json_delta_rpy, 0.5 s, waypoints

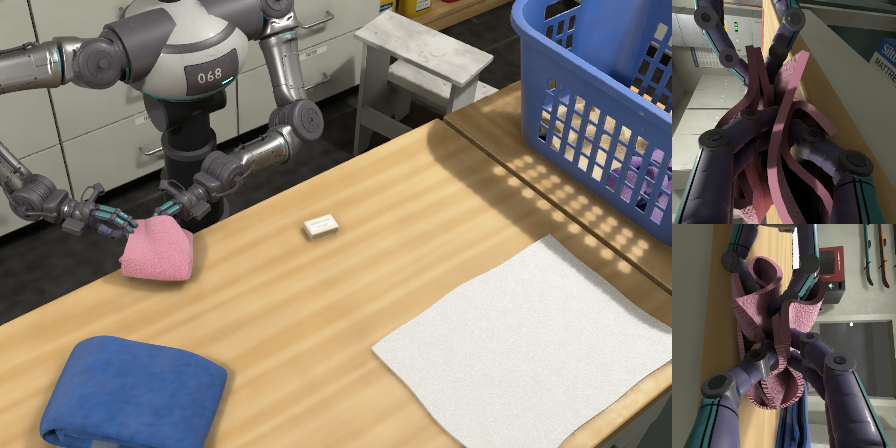R 268 -268 42, 79 60 -13, 11 8 99, 2, tips 0 -8 98, 8 5 99, -8 5 98. L 287 -231 27, 24 -96 -15, -4 15 -99, 2, tips 0 7 94, 8 -6 95, -8 -7 96. Camera 1234 -649 1076, -53 46 -71, 61 79 5

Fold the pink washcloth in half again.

{"right": {"position": {"x": -13.2, "y": -16.3, "z": -12.4}, "rotation": {"roll": 0.0, "pitch": 0.1, "yaw": 0.0}, "grip": 0.00, "thumb": {"thumb_x": 0.0, "thumb_y": 22.0, "thumb_z": -12.6}, "index": {"index_x": 0.0, "index_y": -18.1, "index_z": -9.7}, "middle": {"middle_x": 0.0, "middle_y": -16.3, "middle_z": -8.2}}, "left": {"position": {"x": -13.0, "y": -15.7, "z": -15.4}, "grip": 0.00, "thumb": {"thumb_x": 0.0, "thumb_y": -12.8, "thumb_z": -7.0}, "index": {"index_x": 0.0, "index_y": 9.4, "index_z": -4.0}, "middle": {"middle_x": 0.0, "middle_y": 9.4, "middle_z": -4.1}}}
